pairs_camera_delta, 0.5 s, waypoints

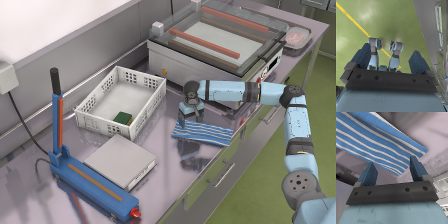R 101 38 1714, 0 75 66, -89 30 -33, 80. L -39 491 1015, -1 75 66, -15 -66 74, 94. Camera 2071, 1 -75 -66

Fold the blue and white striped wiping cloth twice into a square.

R: position x=-22 y=+7 z=+3 rotation rx=+0.2 ry=-14.1 rz=-12.7 grip=+4 | L: position x=+0 y=+0 z=+0
